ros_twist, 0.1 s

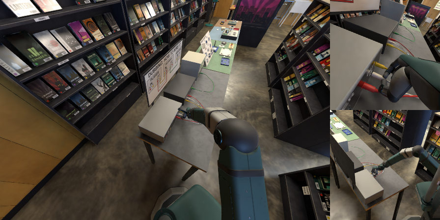R 376 587 31, -29 29 -91, 88 45 -13, 0, tips 17 36 106, 19 51 108, 6 45 63. Base. Head 57 51. Camera -18 236 750, 34 52 -78, 84 -54 0

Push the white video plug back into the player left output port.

twist: {linear: {x: 0.000, y: 0.000, z: 0.000}, angular: {x: 0.00, y: 0.00, z: 0.00}}
gripper: {position: 0.000}
thumb: {thumb_x: 0.000, thumb_y: 0.000, thumb_z: 0.000}
index: {index_x: 0.000, index_y: 0.000, index_z: 0.000}
middle: {middle_x: 0.000, middle_y: 0.000, middle_z: 0.000}
cmd_vel: {linear: {x: 0.000, y: 0.000}, angular: {z: 0.00}}
head: {pan: 0.00, tilt: 0.00}
